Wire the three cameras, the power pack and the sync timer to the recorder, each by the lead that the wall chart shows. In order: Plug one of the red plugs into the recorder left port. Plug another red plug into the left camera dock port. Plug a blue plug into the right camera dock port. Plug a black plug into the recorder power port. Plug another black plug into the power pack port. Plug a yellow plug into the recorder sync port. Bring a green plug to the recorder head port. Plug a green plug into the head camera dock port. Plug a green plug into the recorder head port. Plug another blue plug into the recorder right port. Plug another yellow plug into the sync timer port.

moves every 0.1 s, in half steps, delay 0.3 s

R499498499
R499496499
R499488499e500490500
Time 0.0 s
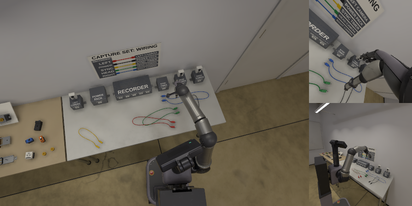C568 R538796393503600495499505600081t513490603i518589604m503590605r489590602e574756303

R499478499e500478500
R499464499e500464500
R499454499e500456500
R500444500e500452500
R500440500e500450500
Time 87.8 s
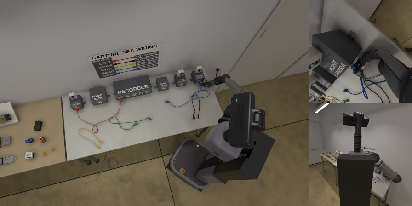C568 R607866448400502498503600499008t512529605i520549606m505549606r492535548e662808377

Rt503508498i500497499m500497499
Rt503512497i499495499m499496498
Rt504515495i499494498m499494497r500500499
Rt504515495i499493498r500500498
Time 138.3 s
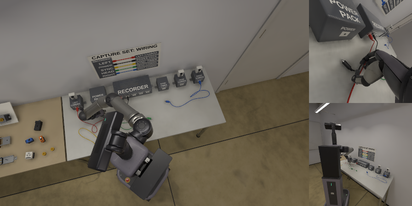C568 R398867375497600494585506553011t514522591i514556591m505536562r492534556e441782367

R496534499
R500524497
R503514497
hold
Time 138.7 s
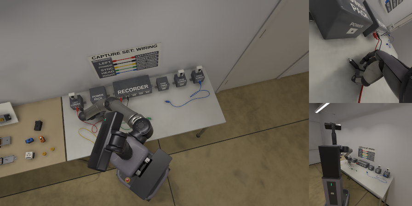C568 R397874376498600495585505552011t514522591i514556591m505536562r492534556e438788362

Ri500501501
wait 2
Rt500505500i500496501
hold
Ri500496501
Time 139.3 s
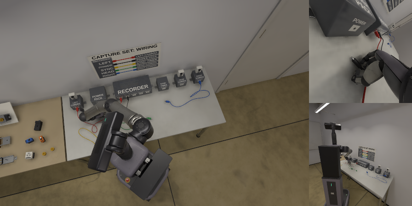C568 R397875376497600495585505552011t514522590i515556591m505536562r492534556e438789362

R500502497i500496501
Ri500496501
R499500499t500501501i500496501
R497498500t500500501i500500501
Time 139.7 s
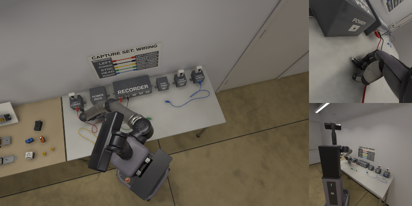C568 R397875376497600495585505552004t514527590i515551591m505536562r492534556e438789362

R496492504t501505498i501495498m500500499r500500499
R493476507t502512493i502489493m500500497r500500497
R490448510t503517489i504484489
R493426504t502515491m500500497r500500498
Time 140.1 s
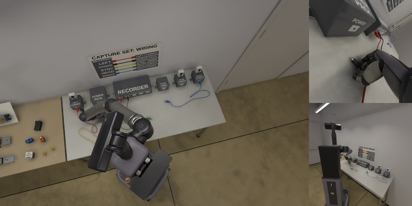C568 R397875376497600495585505552002t514528591i515549591m505536562r492534555e438789362

R499414499t502514493i503487493m500500497r500500498
R501420493t501508498i502492497r500500498
R501434493t501509497i502491496m500500497r500500498
R500456494t502511495i503488494r500500498
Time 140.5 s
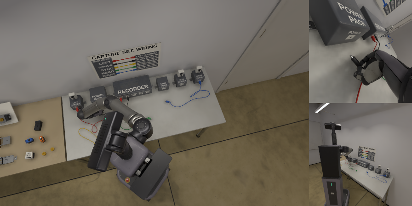C568 R395864377497600495585505553000t515532588i516545589m505536558r492534552e439781366

Rt501508497i502491496m500500497r500500498
R500490497t501507497i501493496r500501498
Ri501492496m500501498r500501498
hold
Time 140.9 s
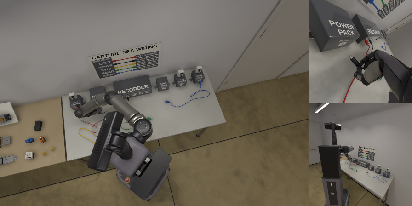C568 R395856377497600495585505552000t514531589i516545591m506536555r492534550e441775369

hold
R510492487497508509500r500501499
R518486476495516517500
R522490471489526534500
